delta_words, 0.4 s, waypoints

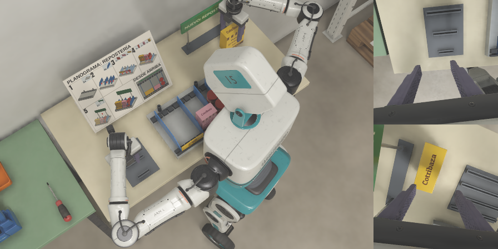R 151 1686 1162, 0 100 -1, 73 0 -69, 85. L -269 1659 537, 0 100 0, 78 0 62, 64. Base. Camera 1852, -3 92 39, 100 3 0

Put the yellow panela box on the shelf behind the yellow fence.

R right 10 down 10 away 48 cw 11 L right 0 tipaway 0 B500500500
